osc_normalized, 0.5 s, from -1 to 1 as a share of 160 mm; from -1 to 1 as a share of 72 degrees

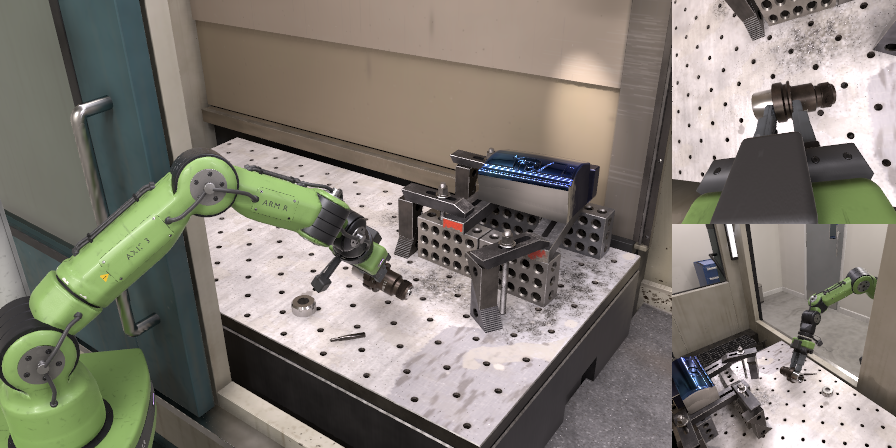R 532 313 107, 28 58 -77, 74 -64 -21, 26. Camera 409 -822 838, 5 87 -48, 99 -9 -6

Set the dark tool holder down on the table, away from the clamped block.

[0.128, -0.429, -0.032, -0.033, 0.036, -0.275, 1.00]
